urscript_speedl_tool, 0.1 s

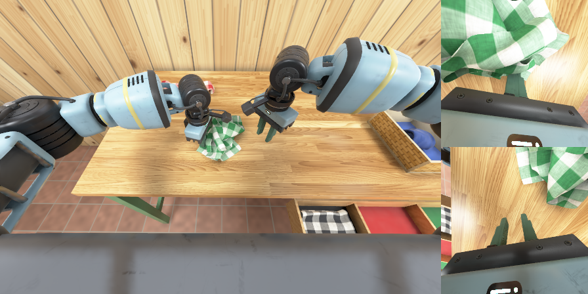R 142 366 306, 0 100 0, -57 0 82, 28. L -66 434 321, 0 100 0, -29 0 -96, 0. Base. Head 0 55. Camera 1248, 0 82 57, 100 0 0

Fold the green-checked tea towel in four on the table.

speedl(in_tool([0.000, 0.000, 0.000, 0.00, 0.00, 0.00]), a=5) # right
rq_move(190) # right
speedl(in_tool([-0.011, 0.025, -0.071, 0.00, 0.00, 0.00]), a=5) # left
rq_move(255) # left
set_base([0.000, 0.000, 0.00])
set_head([0.00, 0.00])
